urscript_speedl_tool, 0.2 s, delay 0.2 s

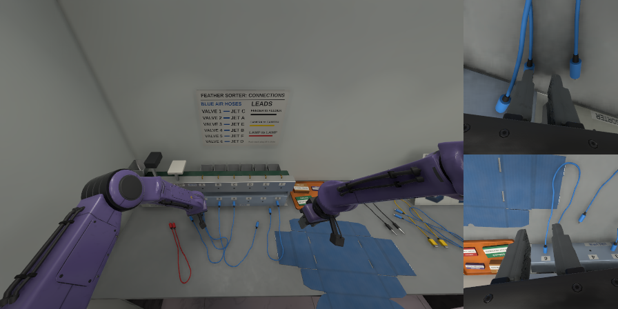R 275 545 290, -3 99 17, -98 0 -18, 30. L -179 750 460, -11 93 36, -96 0 -29, 21. Base. Head 0 38. Camera 787, 0 62 79, 100 0 0

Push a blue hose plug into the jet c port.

speedl(in_tool([0.000, 0.000, 0.000, 0.00, 0.00, 0.00]), a=5) # right
rq_move(173) # right
speedl(in_tool([-0.001, -0.013, -0.001, 0.00, 0.00, 0.00]), a=5) # left
rq_move(197) # left
set_base([0.000, 0.000, 0.00])
set_head([0.00, 0.00])
